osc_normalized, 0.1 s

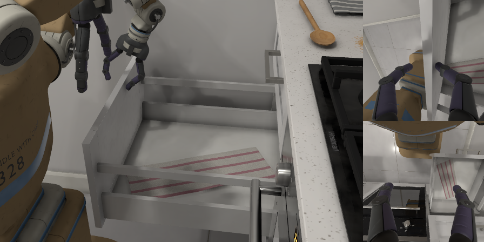R 279 54 905, 0 0 -100, 0 100 0, 126, tips 0 -74 146, 0 74 147. L 198 426 675, -42 -5 -91, 91 -2 -42, 48, tips 0 33 146, 0 -31 147. Camera 543 -623 1245, -13 83 -55, 99 15 0

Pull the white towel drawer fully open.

[0.000, 0.000, 0.000, 0.000, 0.000, 0.000, -1.00, 0.000, 0.000, 0.000, 0.000, 0.000, 0.000, -0.016, 0.002, 0.000, 0.000, 0.000, 0.000, 0.27, 0.000, 0.000, 0.000, 0.000, 0.000, 0.000]
